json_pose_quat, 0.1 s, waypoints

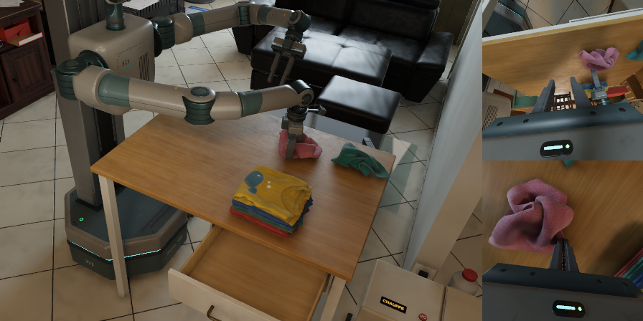R 733 81 776, 0 0 -100, 38 -93 0, 3. L 563 309 929, 0 -71 -71, 100 0 0, 40. Base. Camera 1074 -1150 1728, -31 72 -62, 89 45 7
{"right": {"position": [0.733, 0.081, 0.776], "rotation": [0.000, 0.981, 0.192, 0.000], "gripper": 0.003}, "left": {"position": [0.563, 0.309, 0.929], "rotation": [0.271, 0.652, 0.654, -0.270], "gripper": 0.040}, "base": [0.000, 0.000, 0.000]}

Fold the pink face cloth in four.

{"right": {"position": [0.732, 0.083, 0.775], "rotation": [0.001, 0.982, 0.190, -0.001], "gripper": 0.006}, "left": {"position": [0.563, 0.309, 0.928], "rotation": [0.270, 0.652, 0.656, -0.267]}, "base": [-0.001, 0.000, 0.000]}
